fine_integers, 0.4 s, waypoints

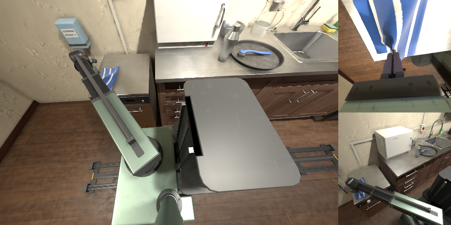R 434 -552 807, -5 0 -100, -100 -4 5, 2. Base. Camera -49 102 1385, -3 -52 -85, -100 7 0
43430,-55207,80680,22425,-21556,-531,221,0,0,0

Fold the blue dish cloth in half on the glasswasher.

43639,-54915,80613,22438,-21560,-539,0,-20,-2,0
